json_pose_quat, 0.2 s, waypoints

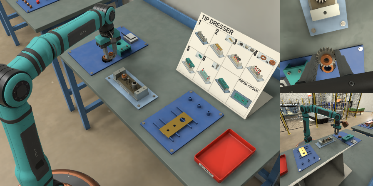R 696 38 95, -1 -1 -100, -94 35 0, 37. Camera -177 -740 1018, 56 40 -72, 52 -85 -7
{"arm": {"position": [0.696, 0.038, 0.095], "rotation": [0.006, 0.571, -0.821, 0.002], "gripper": 0.037}}

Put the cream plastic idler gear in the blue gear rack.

{"arm": {"position": [0.736, 0.119, 0.094], "rotation": [0.002, 0.571, -0.821, 0.000], "gripper": 0.025}}
